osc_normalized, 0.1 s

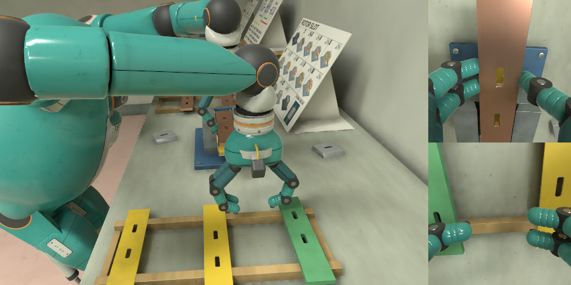R 423 -480 51, 0 0 -100, -99 11 0, 48, tips 0 -33 129, 12 32 130, -12 32 130. L 421 -246 106, 0 3 -100, -99 11 0, 34, tips 0 26 145, 12 -25 146, -12 -25 147. Base. Camera 305 -941 401, 11 90 -43, 99 -15 -5

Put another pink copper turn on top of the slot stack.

[0.000, 0.000, 0.000, 0.000, 0.000, 0.000, 0.24, 0.000, 0.000, 0.000, 0.000, 0.000, 0.000, 0.000, 0.000, 0.000, -0.001, 0.002, -0.020, 0.000, 0.000, 0.000, 0.70, 0.000, 0.000, 0.000, 0.000, 0.000, 0.000, 0.000, 0.000, 0.000, 0.000, 0.000, 0.000]
